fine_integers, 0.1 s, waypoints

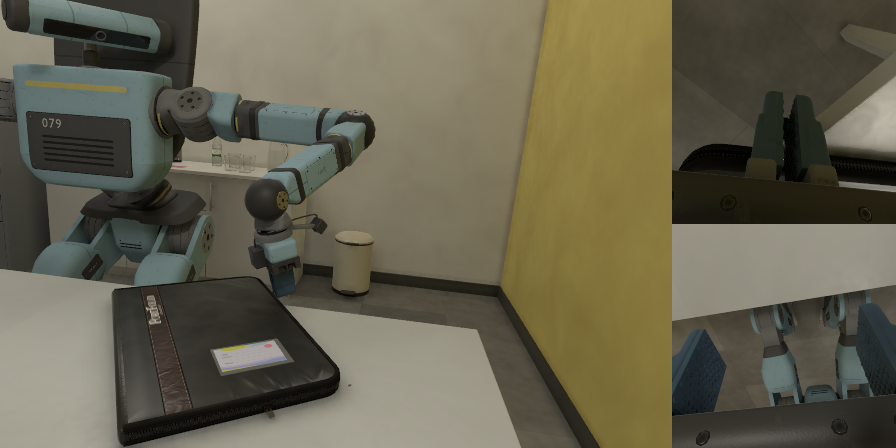R 589 31 287, 0 0 -100, 0 -100 0, 94. L 416 627 20, -12 19 -97, 82 57 1, 6. Camera 1188 813 337, -97 -12 -23, -14 99 7
58862,3078,28748,-31411,11,-2,9400,41553,62652,1970,-13623,-26027,-1705,641

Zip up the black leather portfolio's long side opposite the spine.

58899,3127,28730,-31418,11,4,9400,39554,61333,1761,-13590,-26091,-1479,0
